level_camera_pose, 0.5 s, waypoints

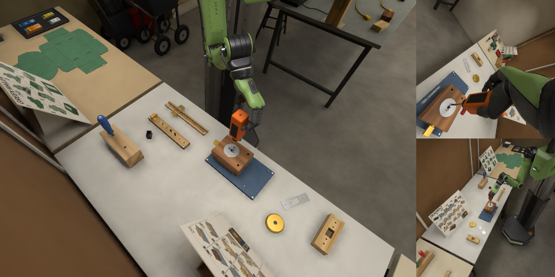R 114 540 416, -29 91 -28, 73 2 -68, 36, tips 15 19 124, 22 69 125, 3 70 125, -13 69 122. Base. Camera 806, 0 84 54, 100 -1 0
R528635354471591472573502432036t500500500i500500500m500500500r500500500 B500500500

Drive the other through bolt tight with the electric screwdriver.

R529632354471592472573502432021t504538487i499479494m501491497r501493497
